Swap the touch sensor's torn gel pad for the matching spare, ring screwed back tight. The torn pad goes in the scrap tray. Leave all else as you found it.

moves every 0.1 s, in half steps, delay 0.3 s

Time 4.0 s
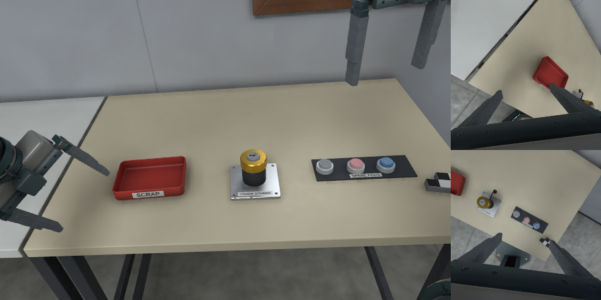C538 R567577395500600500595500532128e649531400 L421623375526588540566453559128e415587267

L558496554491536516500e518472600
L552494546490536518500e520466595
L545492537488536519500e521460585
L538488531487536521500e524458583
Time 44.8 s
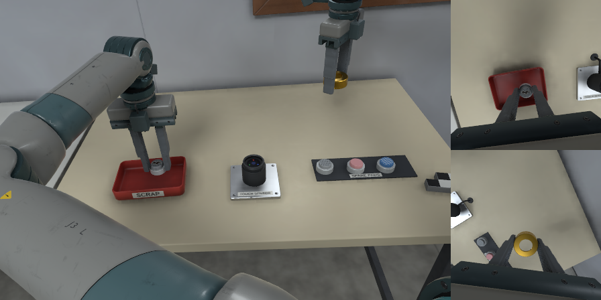C538 R561612448500600500563500577057e635548406 L452631402500600500600500501036e429568319

L503516499
hold
hold
hold
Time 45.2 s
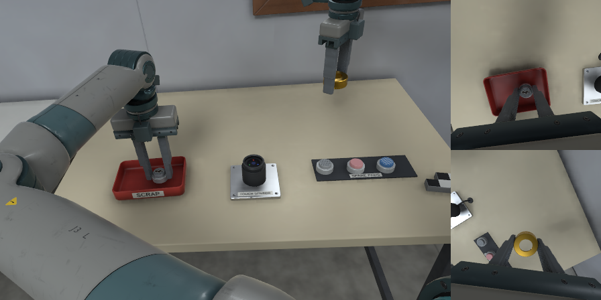C538 R561612448500600500563500577057e635548406 L452637402500600500600500501044e429571319

hold
L501484498
L503466499
L505434497
L515410499e508454513
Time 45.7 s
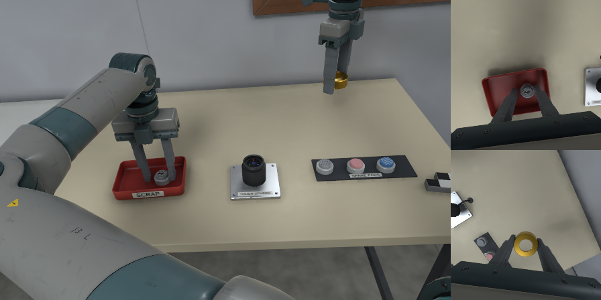C538 R561612448500600500563500577057e635548406 L452638402500600500600500501048e429572319

L547406498
L582420499500500500503
L614450499
L630474500500500500504
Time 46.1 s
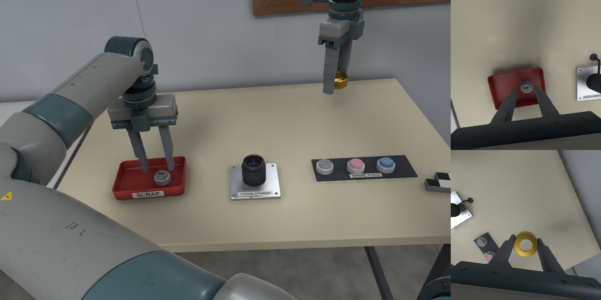C538 R561612448500600500563500577057e635548406 L452630402500600500600500501048e429568319

L639490499
L641496499500500500503e546494559
L644498498
L641498499
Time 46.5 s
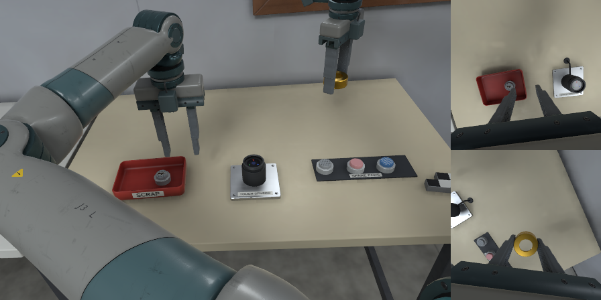C538 R561612448500600500563500577057e635548406 L470620402500600500600500501053e433563324

L642498497
L641498499
L642498497e573496568
L641498499
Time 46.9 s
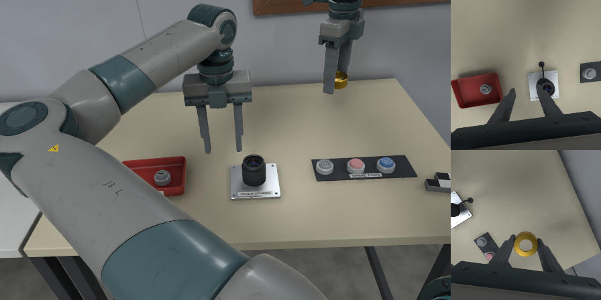C538 R561612448500600500563500577057e635548406 L493620402499600500600501501056e440562334

L641498499
L642498497
L642502497
L635510497
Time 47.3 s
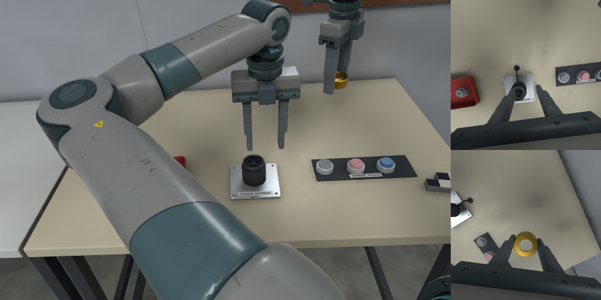C538 R561612448500600500563500577057e635548406 L516620402499600500600501501056e452561345

L614536499e581518547
L589558499
L553566498
L526556498
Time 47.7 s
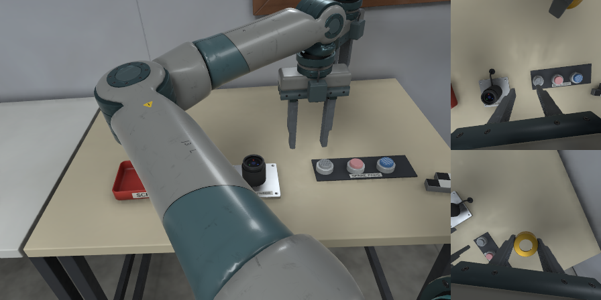C538 R561612448500600500563500577057e635548406 L539621402499600500600501501056e467561355

L509536497
hold
hold
hold
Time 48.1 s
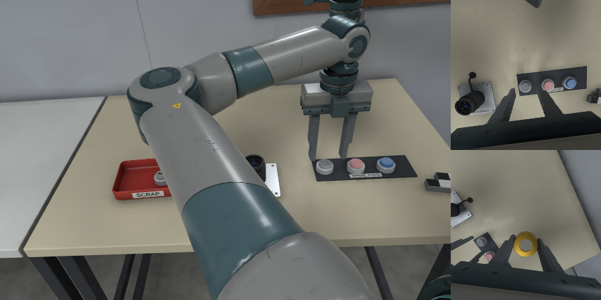C538 R561612448500600500563500577057e635548406 L548631403499600500600501501056e475566360

L499498497
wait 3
L497498497
hold
hold
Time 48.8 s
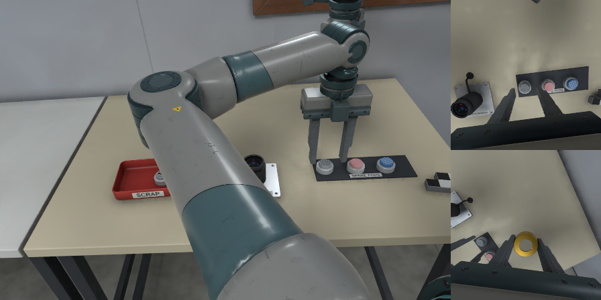C538 R561612448500600500563500577057e635548406 L548633402500600500600500501056e475568360

hold
L499498497
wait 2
L499500497
L498504499
L497510501
L497512503
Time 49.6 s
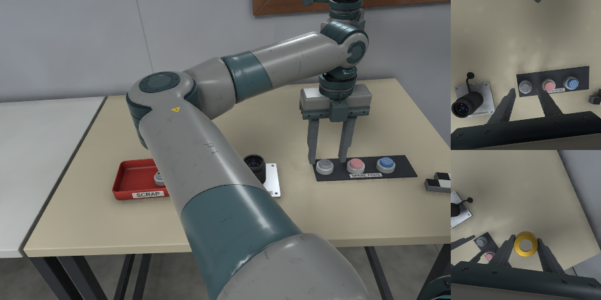C538 R561612448500600500563500577057e635548406 L548633402500600500600500501056e474568359

L499512504
L499512502
L500512500
L499514497
